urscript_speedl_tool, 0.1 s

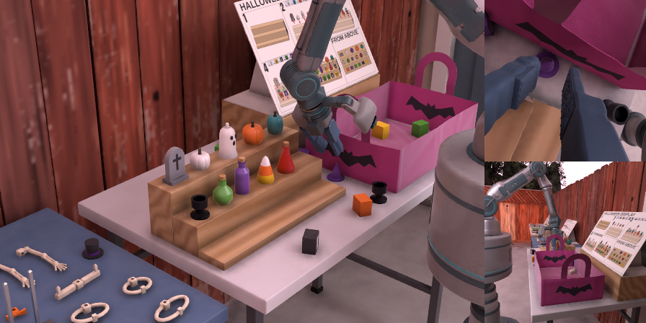R 228 761 1655, 41 85 34, 82 -18 -54, 28. Base. Camera 861, 0 43 90, 100 1 0

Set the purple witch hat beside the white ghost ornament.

speedl(in_tool([0.004, -0.002, 0.051, 0.00, 0.00, 0.00]), a=5)
rq_move(176)
set_base([0.000, 0.000, 0.00])
